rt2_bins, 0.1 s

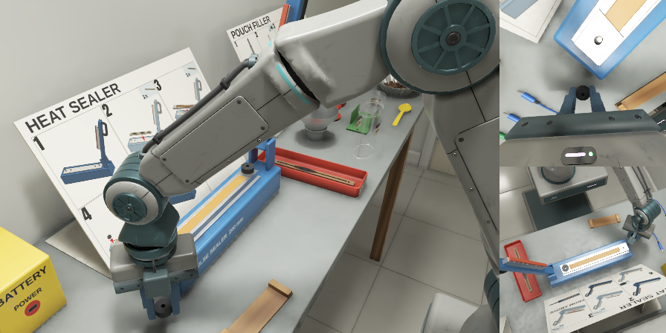R 517 178 32, 0 0 -100, -70 -72 0, 24. Camera 204 443 544, 43 -71 -55, -85 -52 0

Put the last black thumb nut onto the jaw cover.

0 127 126 140 127 126 139 218
